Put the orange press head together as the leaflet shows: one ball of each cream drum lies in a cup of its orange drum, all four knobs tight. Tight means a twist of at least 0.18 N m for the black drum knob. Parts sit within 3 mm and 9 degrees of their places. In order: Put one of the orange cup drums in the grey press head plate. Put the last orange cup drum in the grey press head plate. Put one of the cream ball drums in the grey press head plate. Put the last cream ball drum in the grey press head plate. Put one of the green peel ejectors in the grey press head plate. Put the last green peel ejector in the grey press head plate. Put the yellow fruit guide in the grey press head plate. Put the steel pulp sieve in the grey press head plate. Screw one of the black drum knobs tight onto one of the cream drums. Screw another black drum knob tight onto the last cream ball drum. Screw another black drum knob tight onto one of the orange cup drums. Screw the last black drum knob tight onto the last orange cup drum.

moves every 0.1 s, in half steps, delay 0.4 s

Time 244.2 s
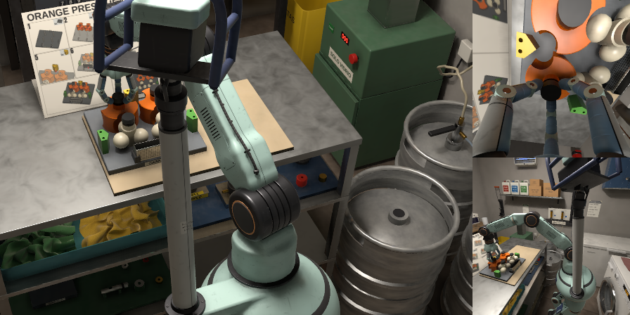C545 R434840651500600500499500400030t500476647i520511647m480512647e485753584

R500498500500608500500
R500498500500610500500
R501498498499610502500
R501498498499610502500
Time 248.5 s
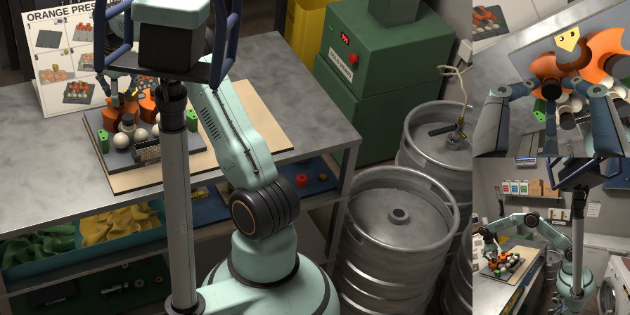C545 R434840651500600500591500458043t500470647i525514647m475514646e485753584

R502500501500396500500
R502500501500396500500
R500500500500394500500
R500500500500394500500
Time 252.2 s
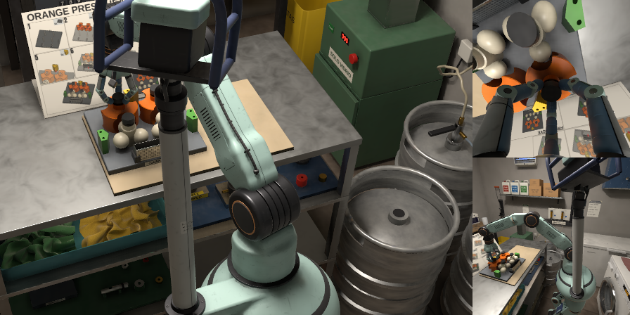C545 R434840651500600500416500555030t500477647i520511646m480512646e485753585

R502498501500594500500
R500498500500592500500
R500498500500584500500
R502498501500566500500
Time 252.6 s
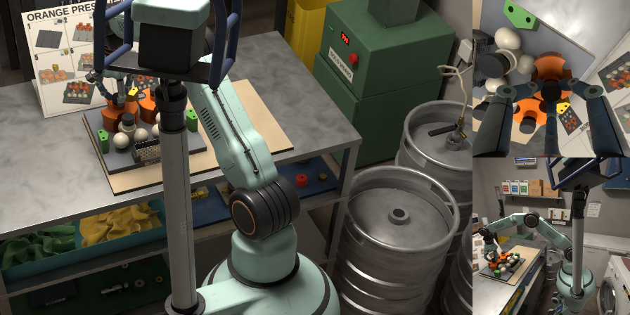C545 R434840651500600500473500596029t500478646i519511646m480512646e485753585

R502498501500552500500t500513495i485492493m514489493
R500498500500548500500t500511496i487494494m511491494
R500498500500548500500
R501498498500548500500
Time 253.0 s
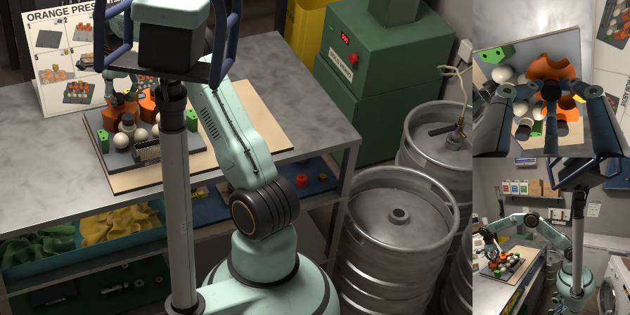C545 R434840651500600500540500592029t500478646i519511646m480512646e485753585

R501498498500548500500t500513495i485494493m513489493
R500498500500548500500t500514494i482493492m514488492
R500498500500548500500t500515493i480492490m515486491
R500498500500550500500
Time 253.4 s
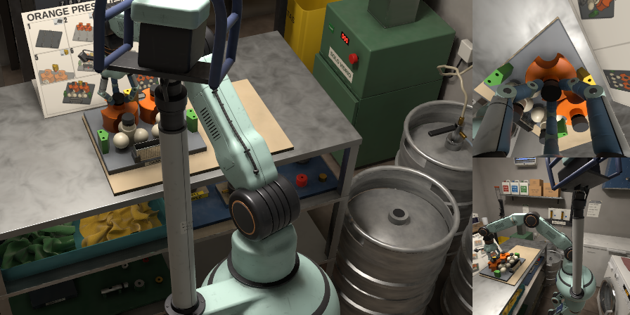C545 R434840651500600500572500570030t500477647i520510646m480512646e485753585

R500498500500542500500i480493490m514484491
R501498498500528500500i479495491
R501498498500520500500i479497491m513481491
R501498498500518500500i478499491m512480491
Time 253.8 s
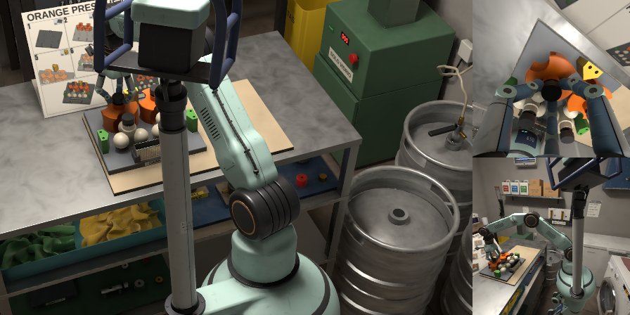C545 R434840651500600500592500540030t500477647i521510646m481514646e485753585

R501500498500496500500
Ri477500491m511479491
hold
hold
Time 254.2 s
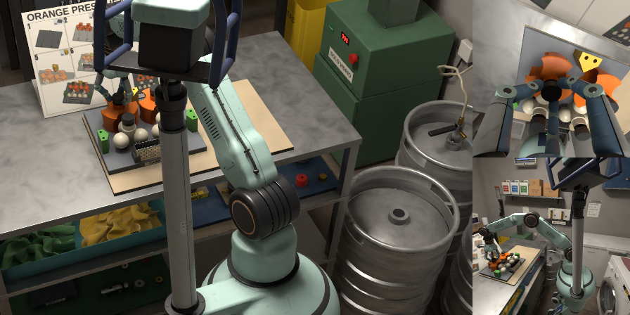C545 R434840651500600500599500517029t500478646i521507646m482516646e485753585

Ri478499491m512478490
R501498498t500511496i485498494m510485494
R501494498t500503499i495500499m503495499
R501488498t500499500i501501500m499501500
R501470498t500497500i503502500m497501500
R504452493t500495499i504503499m495502499
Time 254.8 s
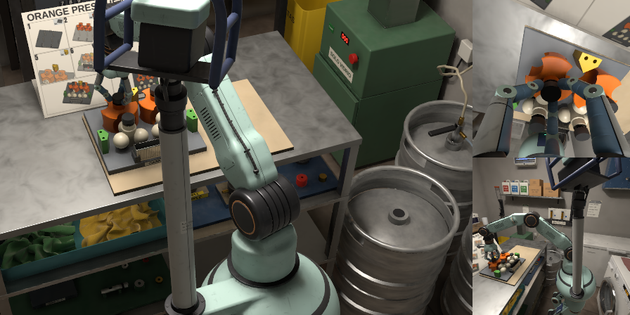C545 R434840651500600500598500519029t500478646i520508646m481514646e485753585

R514440481t500483500i514510500m485507500
R525434468t500473500i523516500m476512500
R536430453m479509500
R544432441
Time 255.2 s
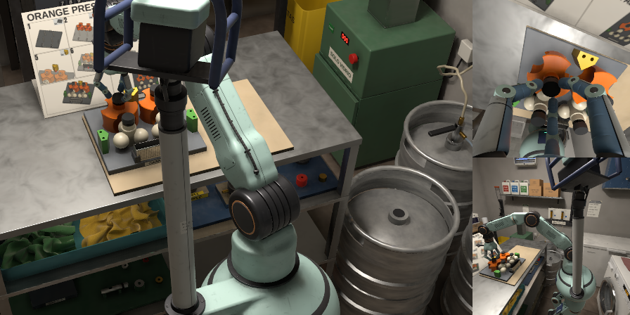C545 R434836651500600500598500519034t500475647i522510646m479515647e485752584

R544440441i505504500
R539452449
R525470466
R511486485
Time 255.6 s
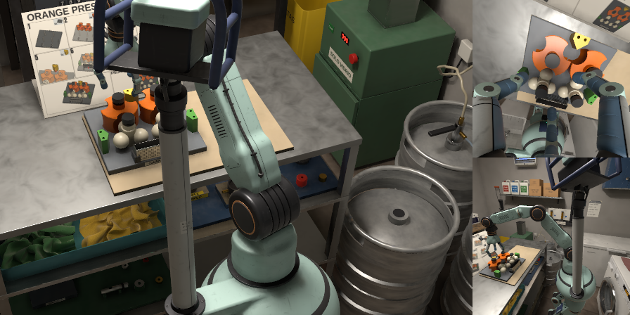C545 R440821642499600500598501519084t500449647i543524646m457526647e491742576

R504496495
hold
hold
hold
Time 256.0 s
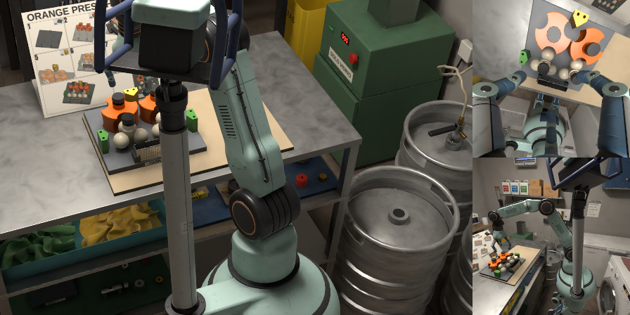C545 R447812633499600500598501519090t500447647i546526647m454526647e500732566

hold
hold
hold
hold
